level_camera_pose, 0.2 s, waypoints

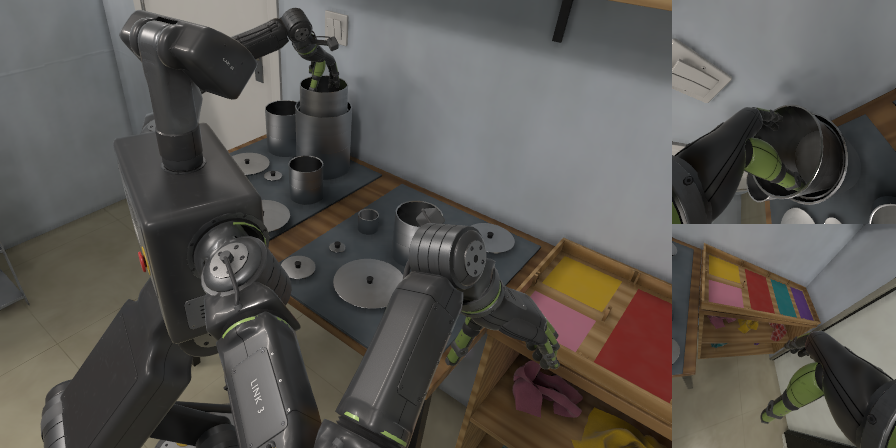R 226 541 457, 0 100 0, 98 0 18, 96, tips 15 -12 123, 21 106 124, 4 106 125, -13 107 122, -28 104 102. L -27 551 1409, -4 100 1, -57 -1 -82, 96, tips 16 4 125, 23 -111 122, 4 -104 127, -10 -40 66, -22 -39 60. Base. Camera 1611, 1 59 81, 100 -2 0
R557635364500600500598500518096t500500500i500500500m500500500r500500500l500500500 L493638602496600501443499418096t500500500i500500500m500500500r500500500l500500500 B500500500

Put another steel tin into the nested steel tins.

L493648603496600501443499418096t502525490i501493497m498485495
